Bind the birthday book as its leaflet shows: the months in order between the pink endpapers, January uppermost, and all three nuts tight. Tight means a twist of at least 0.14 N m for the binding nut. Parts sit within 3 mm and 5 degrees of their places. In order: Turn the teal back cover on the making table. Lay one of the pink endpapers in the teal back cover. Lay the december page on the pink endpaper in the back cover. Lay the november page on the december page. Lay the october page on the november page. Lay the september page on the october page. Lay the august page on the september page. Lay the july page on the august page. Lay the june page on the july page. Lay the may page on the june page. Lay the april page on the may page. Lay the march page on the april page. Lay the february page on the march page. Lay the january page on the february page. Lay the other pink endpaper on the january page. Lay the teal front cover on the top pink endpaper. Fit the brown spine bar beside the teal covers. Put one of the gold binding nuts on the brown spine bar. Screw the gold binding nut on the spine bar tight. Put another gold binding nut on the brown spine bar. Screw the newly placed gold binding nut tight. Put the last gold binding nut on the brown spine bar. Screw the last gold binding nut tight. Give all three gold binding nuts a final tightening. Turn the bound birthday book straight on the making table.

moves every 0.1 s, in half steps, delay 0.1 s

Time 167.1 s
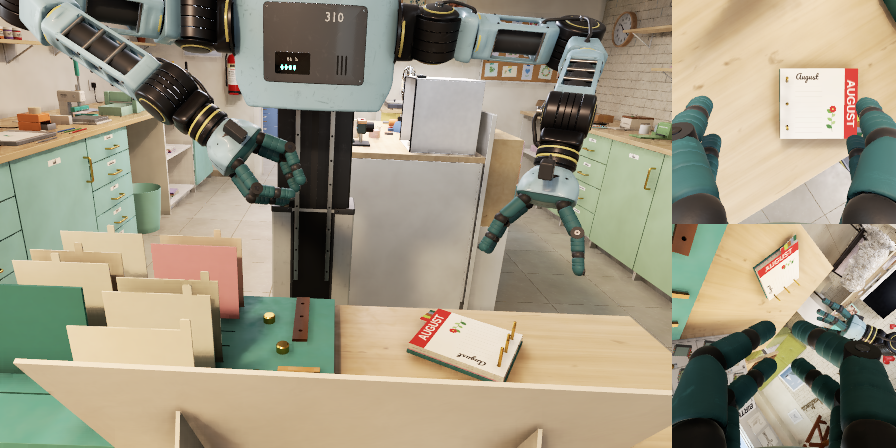C520 R483546417580560493550441563012t519486631i519514631m481514631r481486631e377481453 L577566410478591464415500553112t518566631i519434631m481434631r481566631e616488496

R378502473484464530500
R379504475484466530500
R381504474485466532500
R380500472485466532500
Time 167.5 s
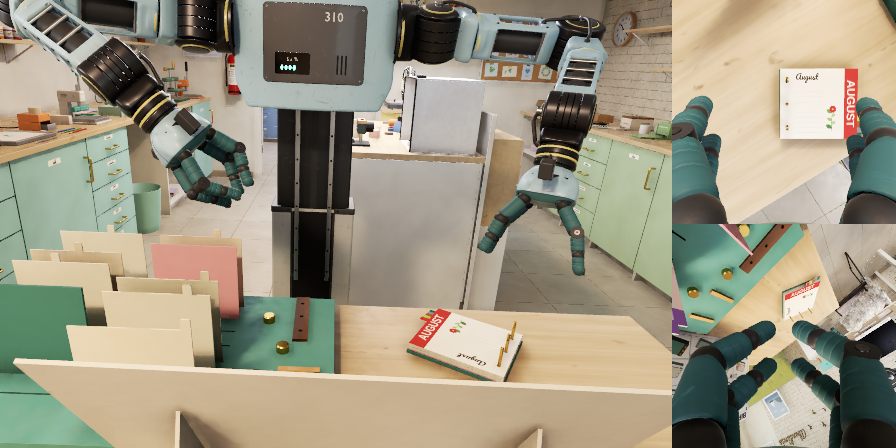C520 R465547413571571501545453576012t519486631i519514631m481514631r481486631e372481460 L577566410478591464415500553112t518566631i519434631m481434631r481566631e616488496

R382498472485464532500
R382498472485464532500
R380502472485464532500
R380502472482464531500e499486504
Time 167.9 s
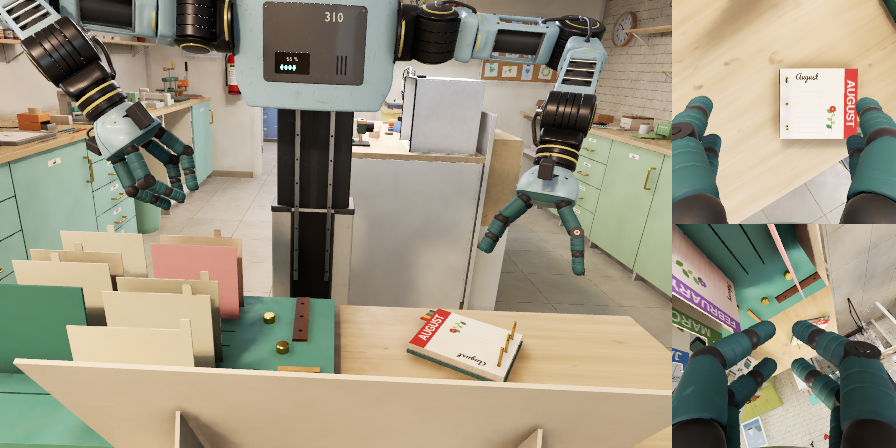C520 R445547408557582507536468588012t519486631i519514631m481514631r481486631e370480463 L577566410478591464415500553112t518566631i519434631m481434631r481566631e616488496

R383506474482464531500
R388512476485466532500
R401526478485466532500
R414540481486468529500
